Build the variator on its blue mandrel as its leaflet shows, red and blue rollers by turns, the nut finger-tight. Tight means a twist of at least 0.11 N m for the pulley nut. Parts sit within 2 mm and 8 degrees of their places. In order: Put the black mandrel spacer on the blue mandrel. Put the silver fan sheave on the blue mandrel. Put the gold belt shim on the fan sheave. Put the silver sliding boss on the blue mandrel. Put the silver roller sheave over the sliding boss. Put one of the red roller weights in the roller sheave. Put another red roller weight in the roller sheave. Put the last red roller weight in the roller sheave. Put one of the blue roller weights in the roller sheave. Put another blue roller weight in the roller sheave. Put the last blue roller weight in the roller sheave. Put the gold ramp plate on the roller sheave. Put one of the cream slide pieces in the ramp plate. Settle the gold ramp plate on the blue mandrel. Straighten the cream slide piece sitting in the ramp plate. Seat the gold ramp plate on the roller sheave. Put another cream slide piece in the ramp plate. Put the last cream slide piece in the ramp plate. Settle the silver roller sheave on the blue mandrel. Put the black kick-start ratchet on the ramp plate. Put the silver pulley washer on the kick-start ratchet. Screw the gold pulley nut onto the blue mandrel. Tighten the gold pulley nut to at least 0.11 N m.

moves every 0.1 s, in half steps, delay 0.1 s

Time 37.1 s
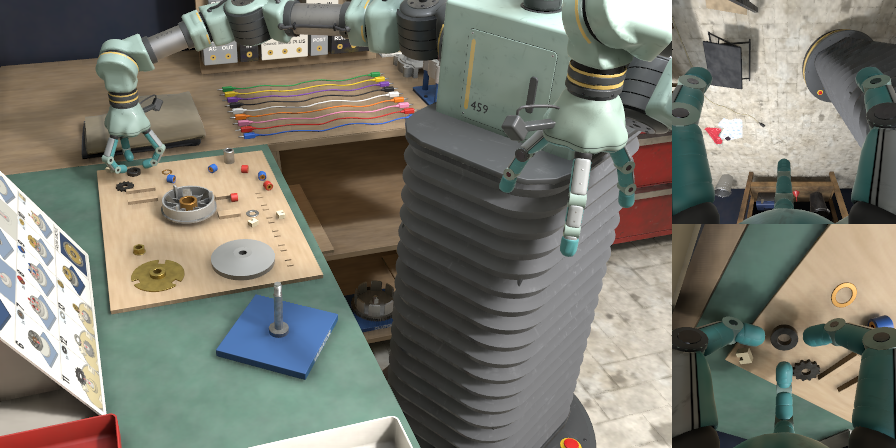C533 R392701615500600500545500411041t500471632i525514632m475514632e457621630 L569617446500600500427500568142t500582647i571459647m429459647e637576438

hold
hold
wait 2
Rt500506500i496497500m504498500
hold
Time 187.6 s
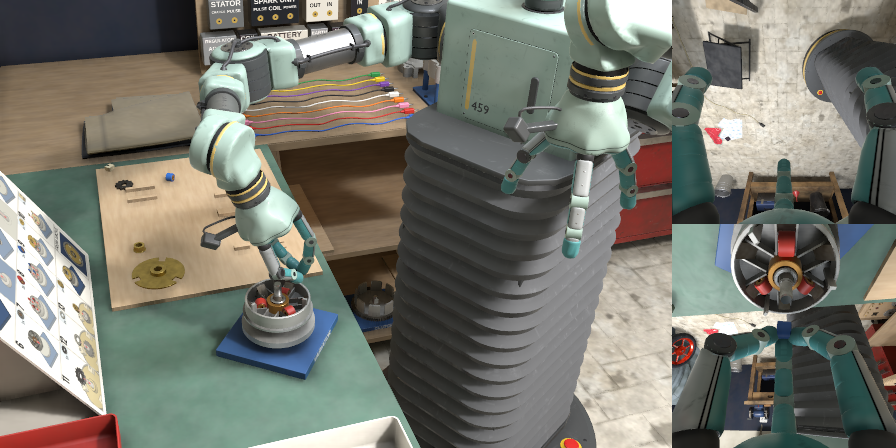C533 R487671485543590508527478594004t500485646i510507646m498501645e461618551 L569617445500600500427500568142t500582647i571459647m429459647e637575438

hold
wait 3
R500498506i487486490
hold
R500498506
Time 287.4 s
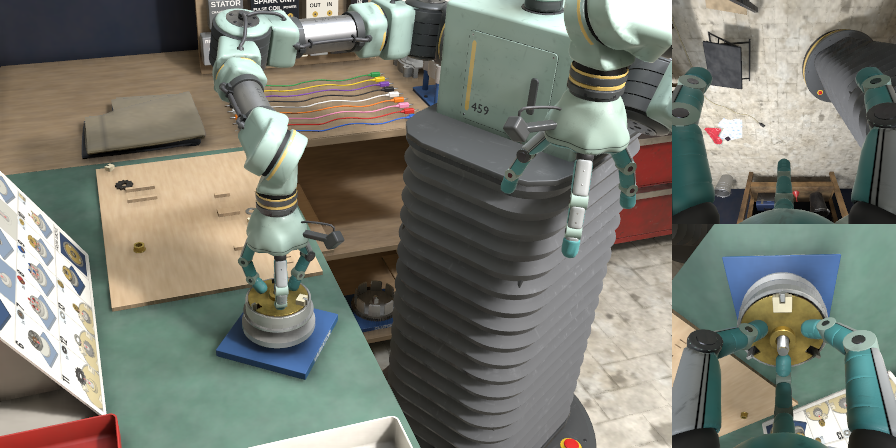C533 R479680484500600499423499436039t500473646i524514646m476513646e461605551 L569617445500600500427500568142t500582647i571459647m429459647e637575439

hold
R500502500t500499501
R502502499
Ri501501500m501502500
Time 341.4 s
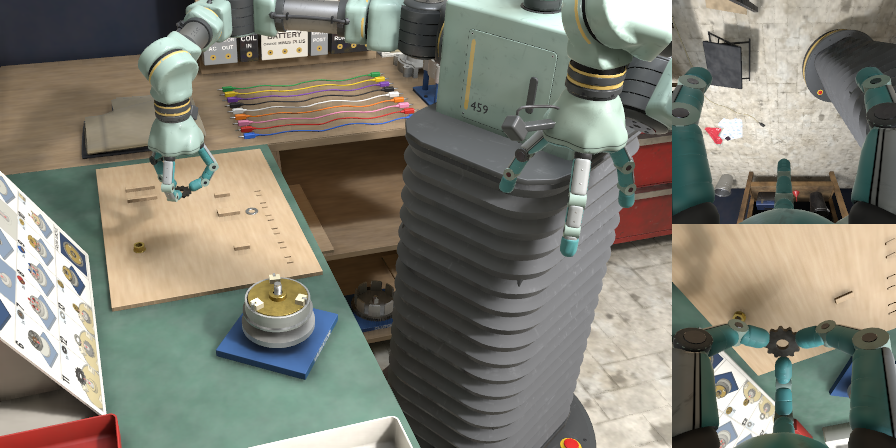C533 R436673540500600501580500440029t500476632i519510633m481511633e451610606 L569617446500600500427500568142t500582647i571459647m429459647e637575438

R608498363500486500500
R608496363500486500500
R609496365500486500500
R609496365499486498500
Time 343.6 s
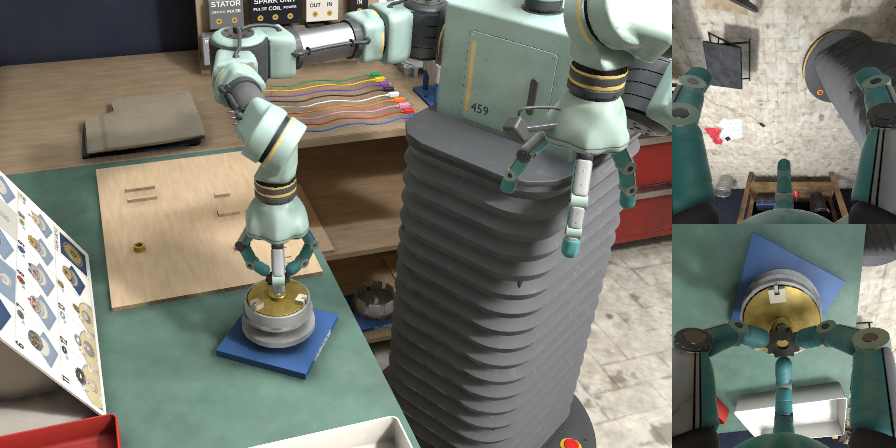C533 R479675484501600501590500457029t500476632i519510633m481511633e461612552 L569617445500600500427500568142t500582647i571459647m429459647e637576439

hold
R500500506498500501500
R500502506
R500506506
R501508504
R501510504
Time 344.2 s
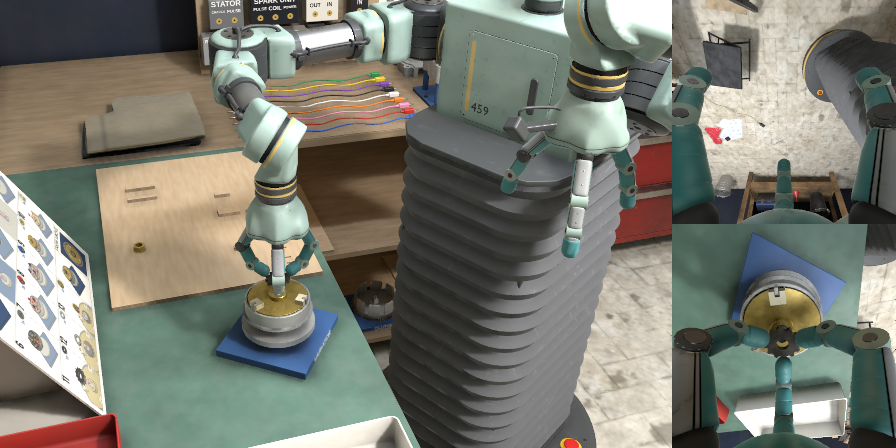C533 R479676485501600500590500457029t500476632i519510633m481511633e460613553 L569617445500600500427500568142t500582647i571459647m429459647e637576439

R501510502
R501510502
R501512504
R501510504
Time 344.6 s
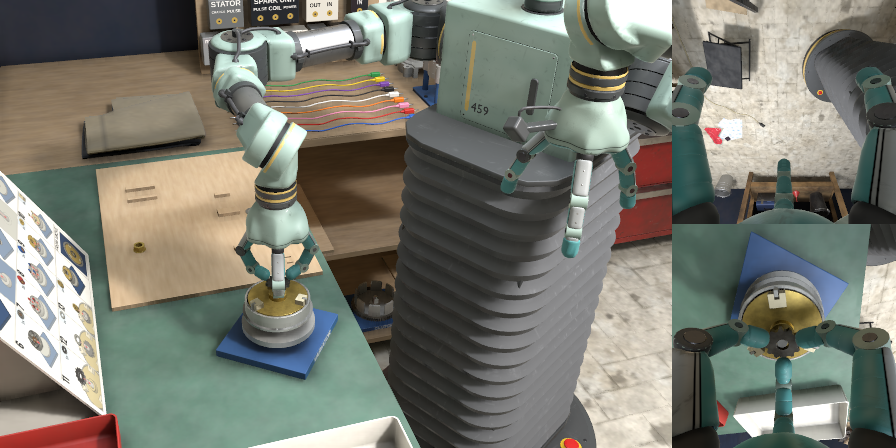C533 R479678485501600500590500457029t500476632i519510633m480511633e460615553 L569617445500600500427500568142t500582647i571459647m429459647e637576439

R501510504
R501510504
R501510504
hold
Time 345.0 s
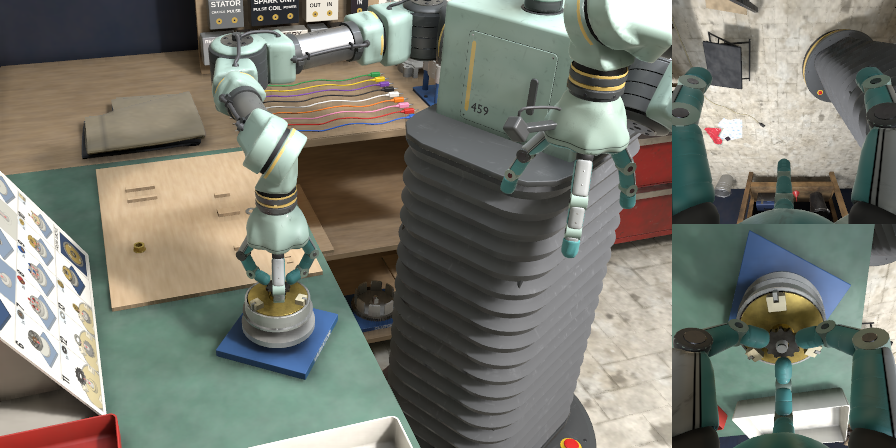C533 R479680485501600500590500457029t500476632i519510633m480510633e460616553 L569617445500600500427500568142t500582647i571459647m429459647e637576439

hold
hold
Rt500504498i496497498
Rt500502499i498498499m503498498
Rt500499500i501500500m499500500
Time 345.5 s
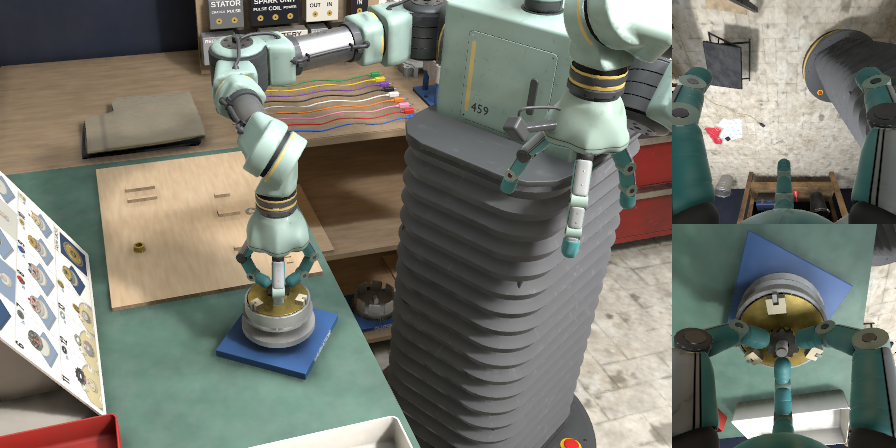C533 R479681485501600500590500457029t500476632i519510633m480510633e460616553 L569617445500600500427500568142t500582647i571459647m429459647e637576439

Rt500498500i502501500m498501500
Rt500496500i503502500m497502500
Rt500494500i507504500m494504500
Rt500496500i506504500m496504500
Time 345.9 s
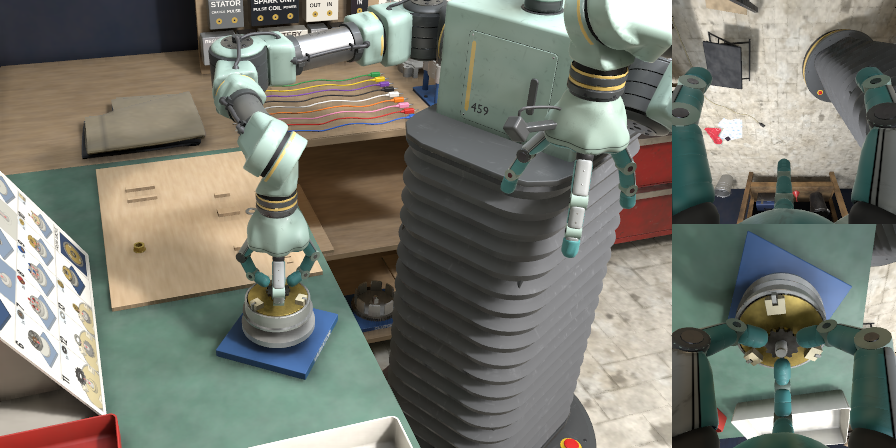C533 R479681485501600500590500457036t500472632i522511633m477511633e460616553 L569617445500600500427500568142t500582647i571459647m429459647e637576439

Ri504503500
hold
Rt500500501
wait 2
R501482502
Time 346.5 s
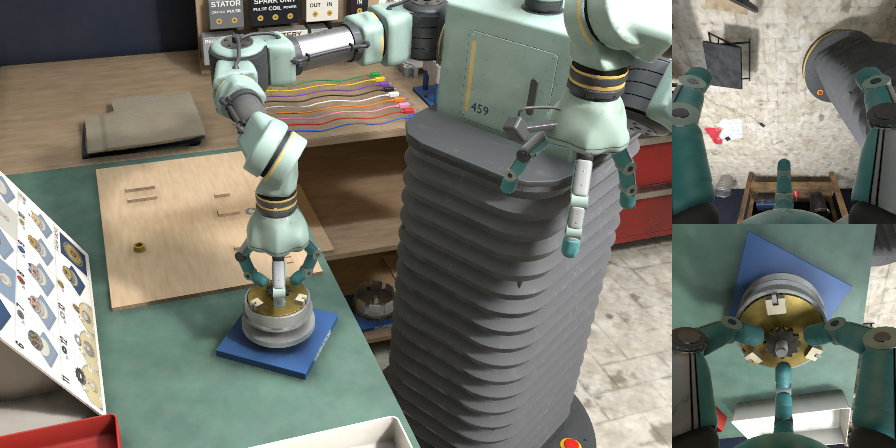C533 R479681485501600500590500457043t500470633i525514633m474514633e460616553 L569617445500600500427500568142t500582647i571459647m429459647e637576439

R499468504
R497460513
R494466531500504500500t500504500i497499500m503499500
R486476566500510500500t500503499i497499499m504498499
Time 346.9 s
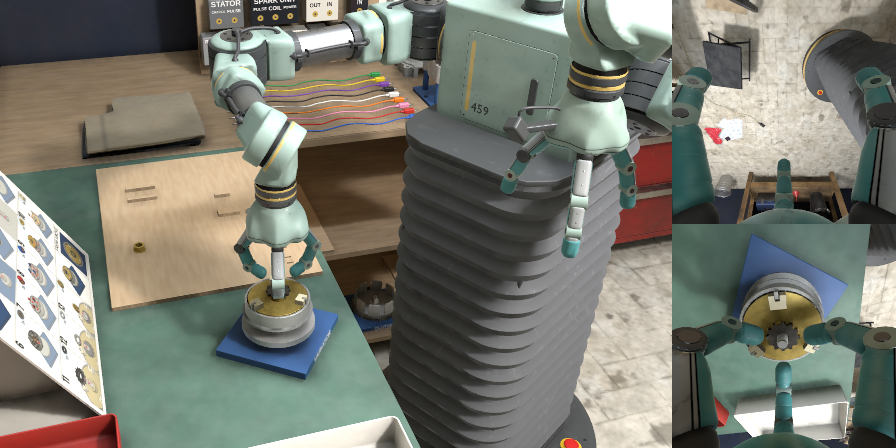C533 R479676486500600500590500457042t500471633i525514633m475514633e459613554 L569617445500600500427500568142t500582647i571459647m429459647e637576439

R478486603500516500500t500503500i497499500m503499500
R470494636500522500500t500502499i497498499m503498499
R467498656500524500500t500499500i500500501m501500500
R465498665500526500500t500501500
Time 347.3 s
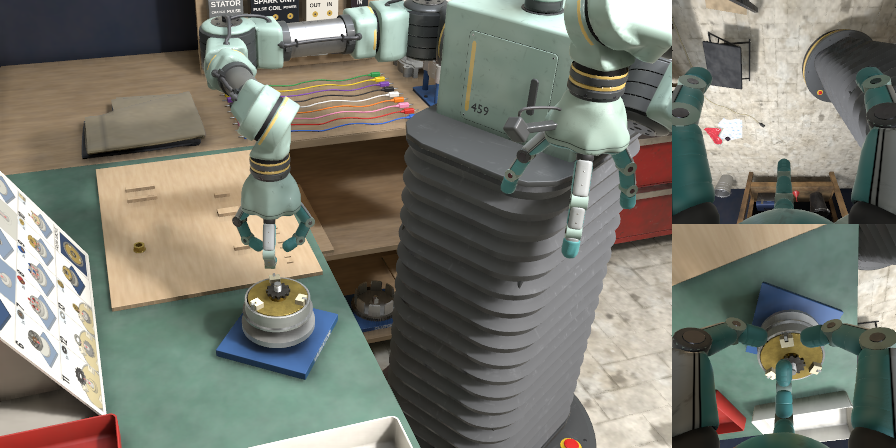C533 R474674506500600500585500447035t500474632i522513632m478512632e452613573 L569617445500600500427500568142t500582647i571459647m429459647e637576439

R466498666502526499500i501500500m499501500
R466504668502528499500t500501500
R466512668502528499500m499500500
R466530668501526498500
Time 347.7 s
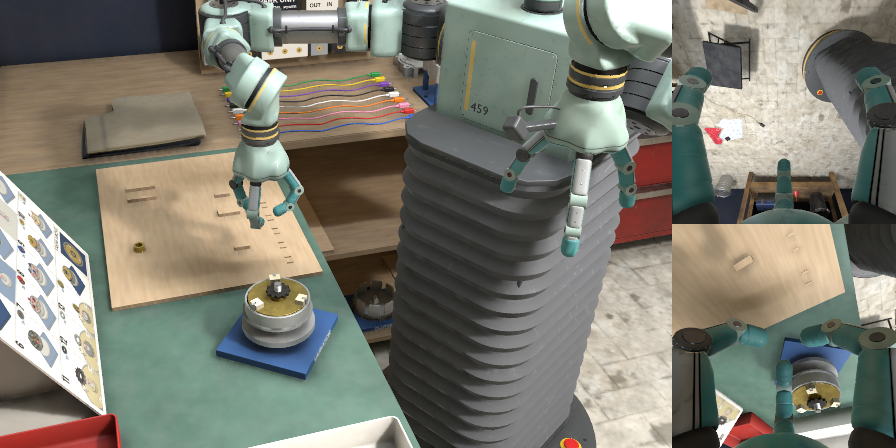C533 R468675534500600500575500434036t500474632i523513632m477513632e450614602 L569617446500600500427500568142t500582647i571459647m429459647e637576439

R466548666501526498500
R466566666502526499500
R469576662502526499500
R474572644502522499500
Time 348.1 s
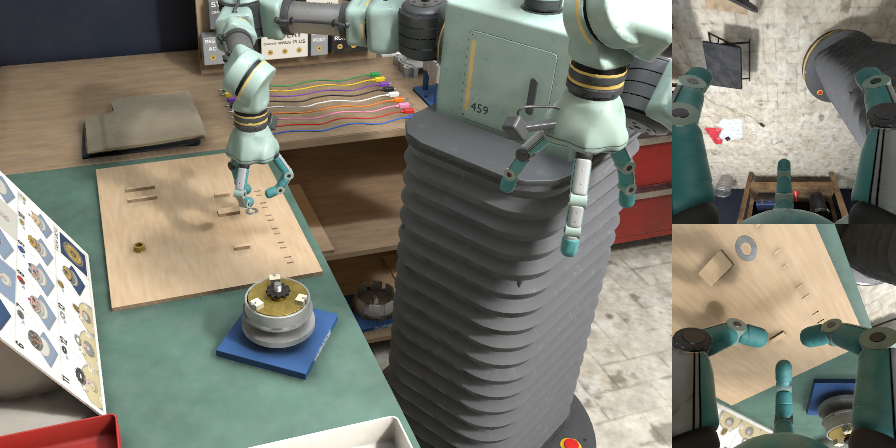C533 R462685562501600500564499423036t500474632i523513632m477513632e458617632 L569617446500600500427500568142t500582647i571459647m429459647e637576439

R477562616502518499500
R485544576502512501500
R492528541
R498512517
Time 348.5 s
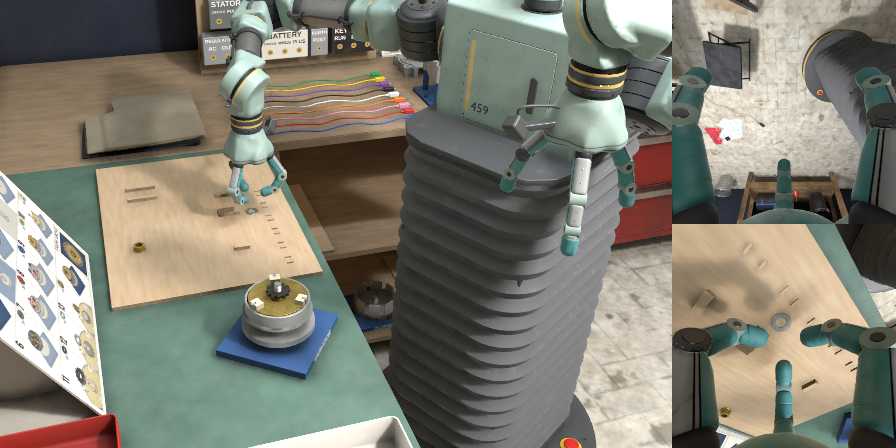C533 R459695578501600501558500418036t500474632i523513632m477513632e465617645 L569617446500600500427500568142t500582647i571459647m429459647e637576439

R502504506500502500500
hold
hold
hold
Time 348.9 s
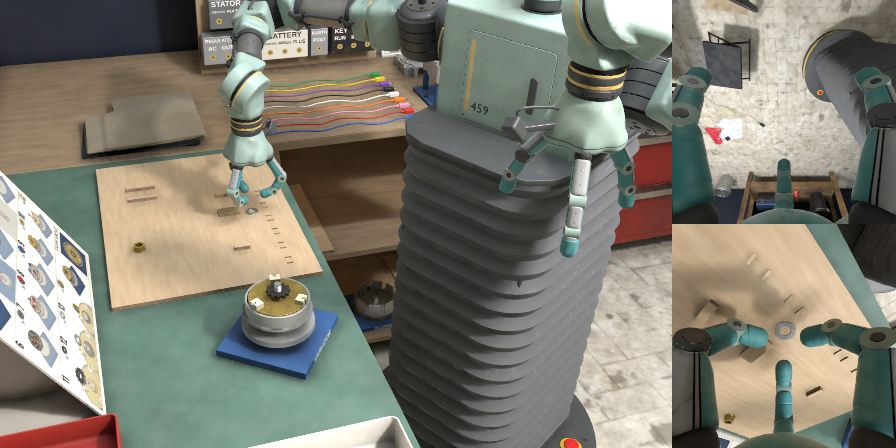C533 R459695578501600501557500418036t500474632i523513632m477513632e465617645 L569617446500600500427500568142t500582647i571459647m429459647e637576439

hold
hold
R501496498
R503496497
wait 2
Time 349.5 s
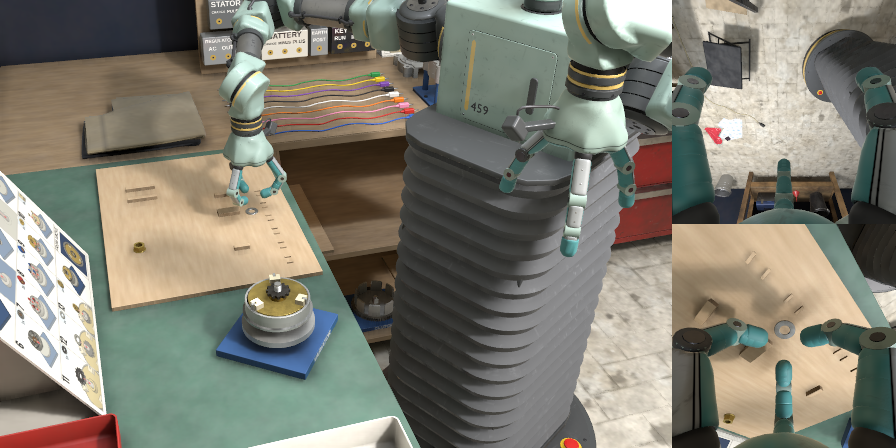C533 R459695578501600501557500418036t500474632i523513632m477513632e465617645 L569617446500600500427500568142t500582647i571459647m429459647e637576439

hold
R502504499499500502500
R502512499
R502528499
R502538499
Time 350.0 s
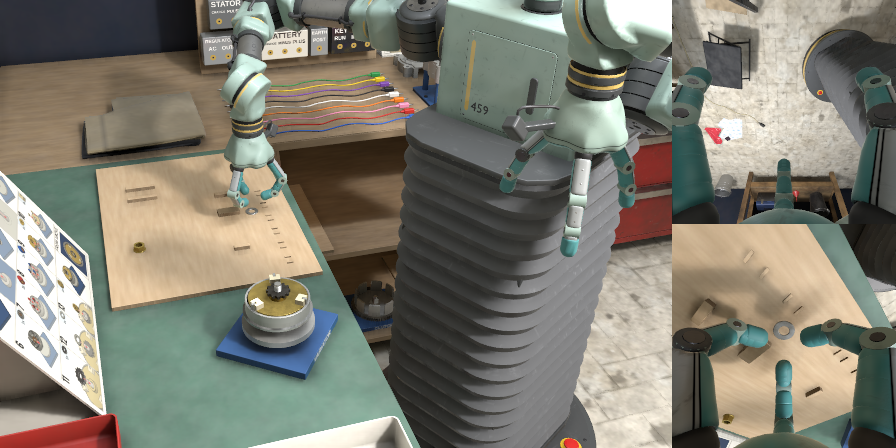C533 R459697578500600500557500418036t500474632i523513632m477513632e465618645 L569617446500600500427500568142t500582647i571459647m429459647e637576439

R501538502
R502528501
R502514501
hold
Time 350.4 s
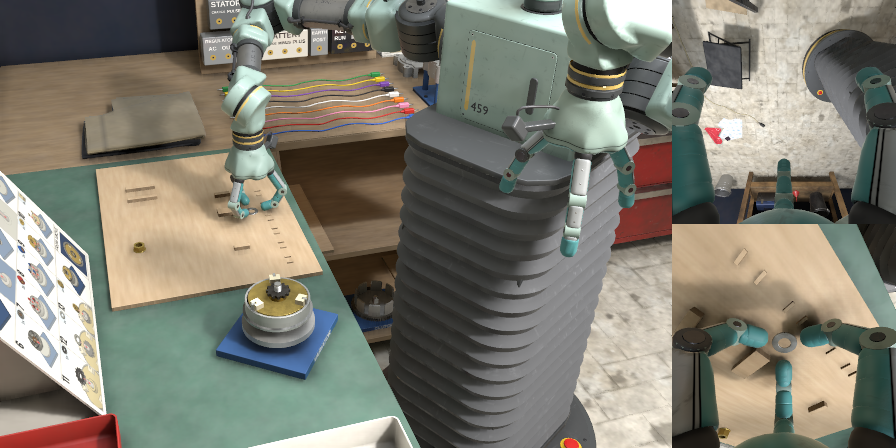C533 R459703578500600500557500418036t500474632i523513632m477513632e464619643 L569617446500600500427500568142t500582647i571459647m429459647e637576439

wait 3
R502500501
Rt500505500i496498500m504498500
hold
hold
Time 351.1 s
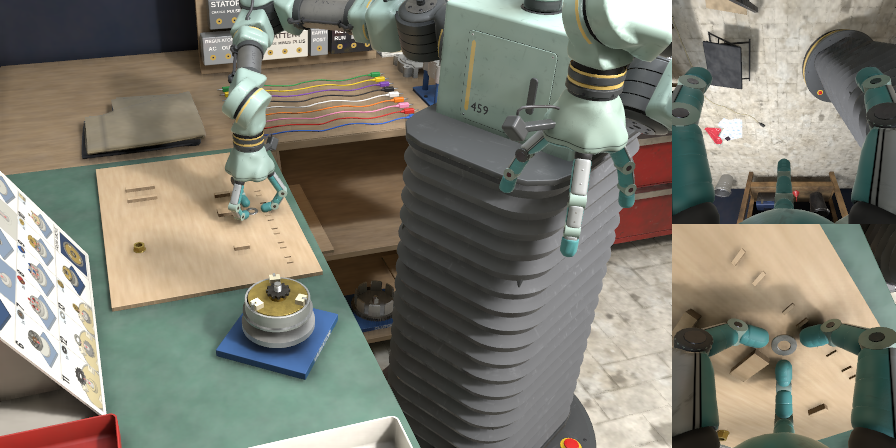C533 R459703578500600500557500418030t500478632i520511632m480512632e464619643 L569617446500600500427500568142t500582647i571459647m429459647e637576439

Rt500503500i496498500m504498500
R500500500i496498500m504498500
Rt500503500i496498500m504498500
Rt500503500i496498500m504498500
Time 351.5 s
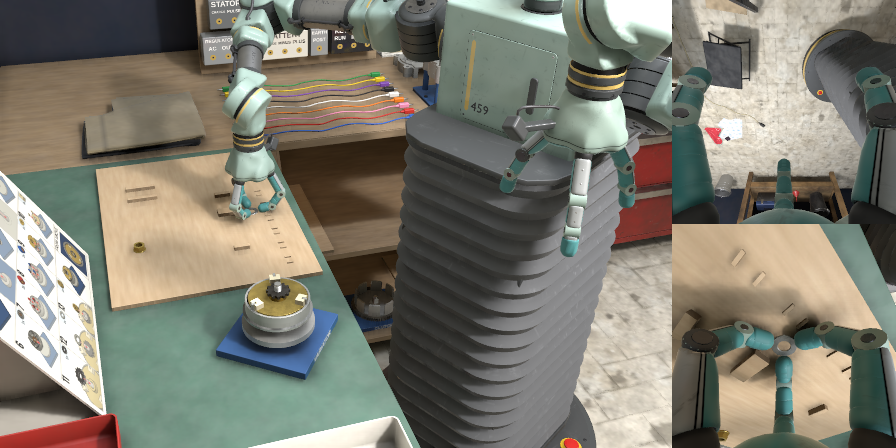C533 R459704578500600500557500418022t500481632i516509632m484509632e464620643 L569617446500600500427500568142t500582647i571459647m429459647e637576439

Rt500503501i496498501m504498501
Rt500501501i499499501m501499501
R502500501t500501499i498499498m502499498
Rt500503497i495497496m505497496
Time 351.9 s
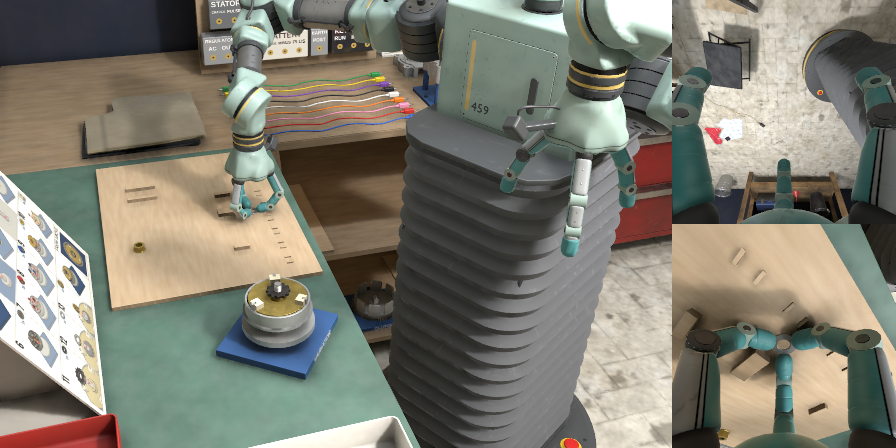C533 R459703578500600500557500418019t500482633i515508633m485509633e464619643 L569617446500600500427500568142t500582647i571459647m429459647e637576439

hold
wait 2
R502494501
R502488501
R502474501
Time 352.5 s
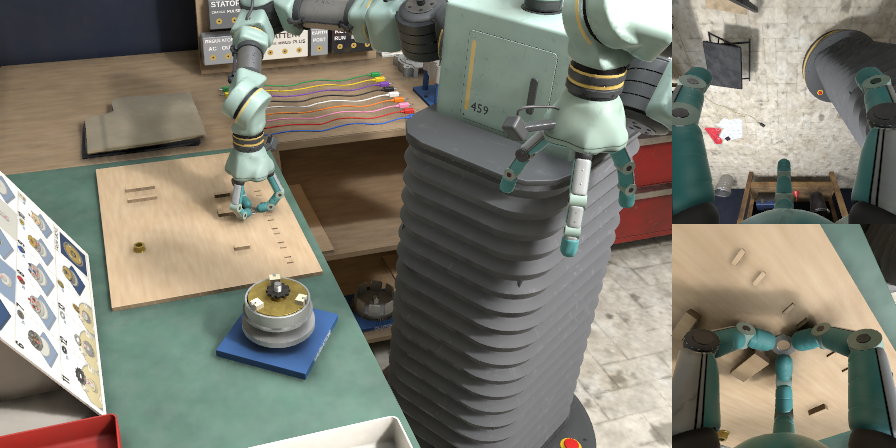C533 R459703578500600500557500418019t500482632i515508632m485509632e464619643 L569617446500600500427500568142t500582647i571459647m429459647e637576439

R502464499
R502464499
R502472499
hold
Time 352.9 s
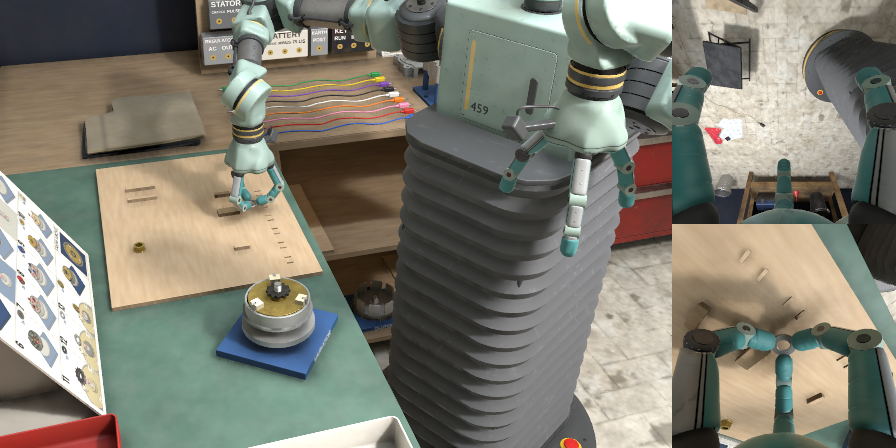C533 R459698578500600500557500418019t500482632i515508632m485509632e465618645 L569617446500600500427500568142t500582647i571459647m429459647e637576439

hold
hold
hold
R503490497
R504480491
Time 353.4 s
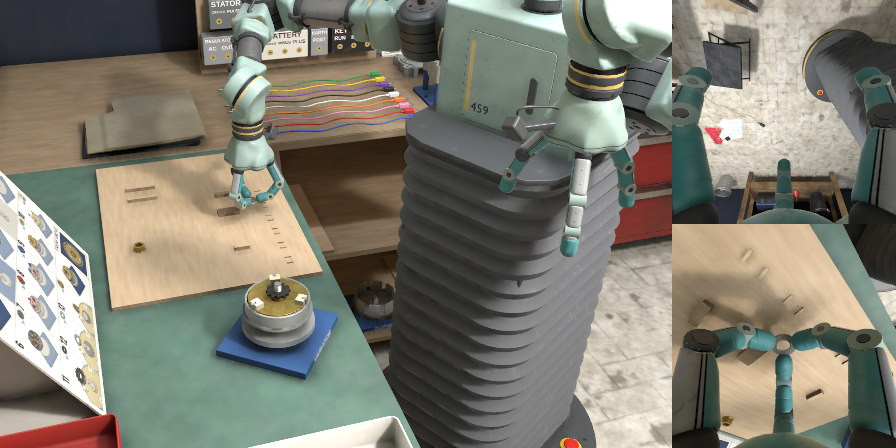C533 R459697578500600500557500418019t500482632i515508632m485509632e465618645 L569617446500600500427500568142t500582647i571459647m429459647e637576439

R511458464498498501500
R517440431500496500500
R525422392500494500500
R532414363500492500500
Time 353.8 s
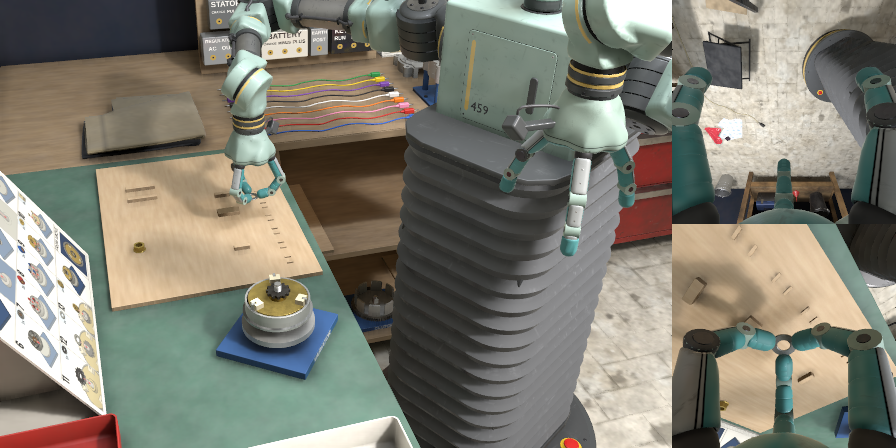C533 R461689568500600500558500419019t500482632i515508632m485509632e460618637 L569617446500600500427500568142t500582647i571459647m429459647e637576439

R535416344500492500500e438492338
R537426337500492500500
R539448336500492500500
R539468336500490500500
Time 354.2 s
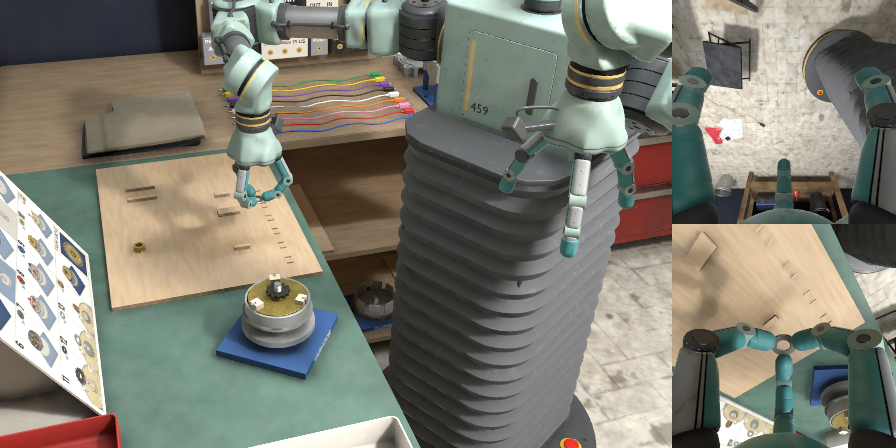C533 R467677541500600500562500422019t500482632i515508632m485509632e451617610 L569617445500600500427500568142t500582647i571459647m429459647e637576439

R539484336500492500500
R537492335498492501500
R537496335498492501500
R537496337498490501500
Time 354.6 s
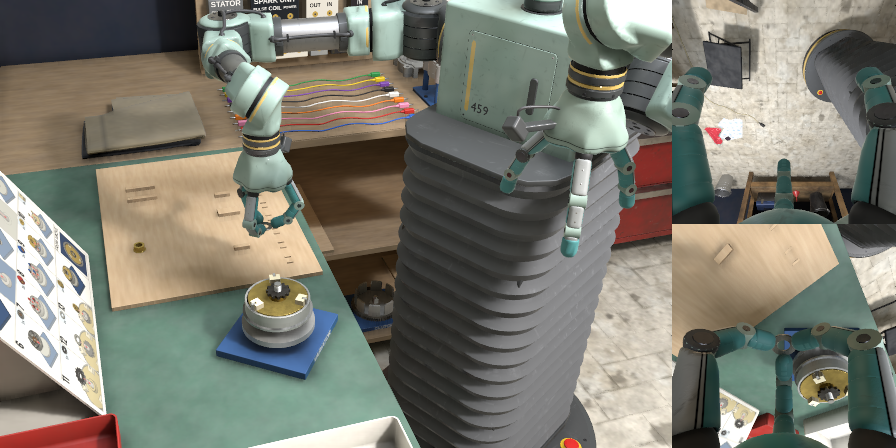C533 R473675513500600501566500425019t500482632i515508632m485509632e451617580 L569617445500600500427500568142t500582647i571459647m429459647e637576439

R536498348
R532498363498492501500
R523502399
R515504434
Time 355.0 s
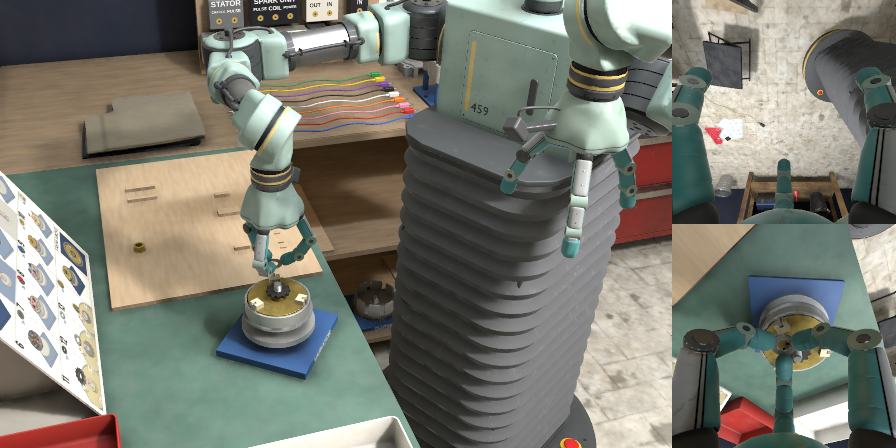C533 R478675489501600501569500428019t500482632i515508632m485509632e458617556 L569617445500600500427500568142t500582647i571459647m429459647e637576439

R508504469499498502500
R503500489
hold
hold
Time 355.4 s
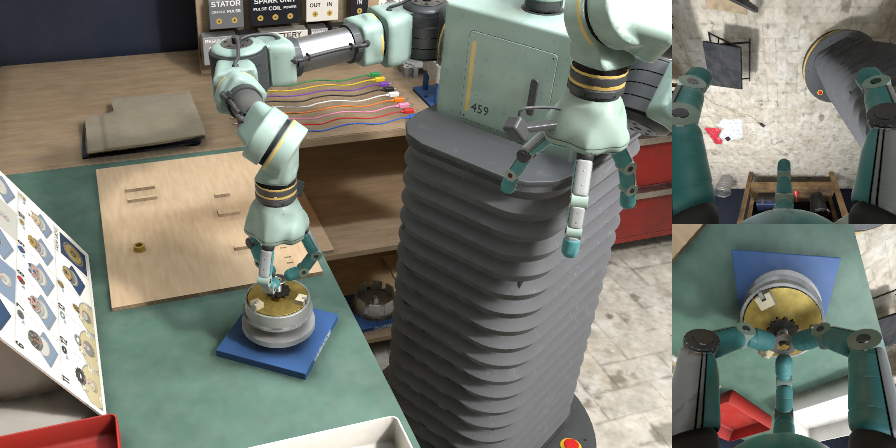C533 R479676484500600500570501429019t500482632i515508632m485509632e461617552 L569617445500600500427500568142t500582647i571459647m429459647e637576439

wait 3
R499498504
R500498506
hold
hold
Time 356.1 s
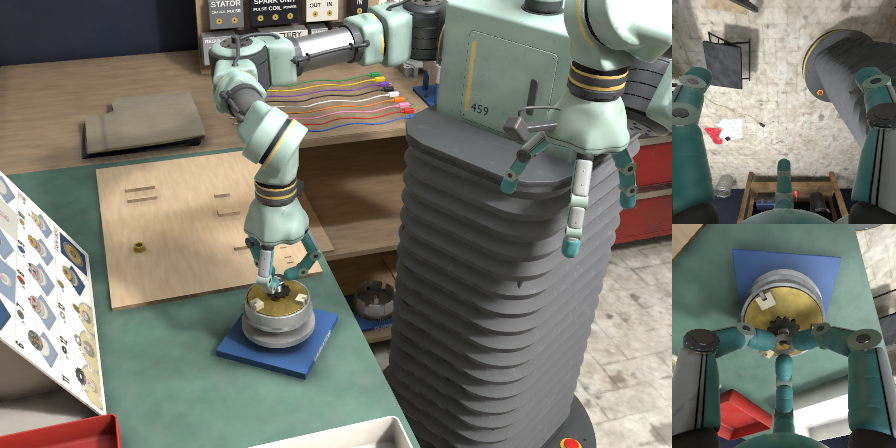C533 R479676485500600500570500429019t500482632i515508632m485509632e460617553 L569617445500600500427500568142t500582647i571459647m429459647e637576439

R499498504
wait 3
R501500502499500498500
R502502501
R501506502
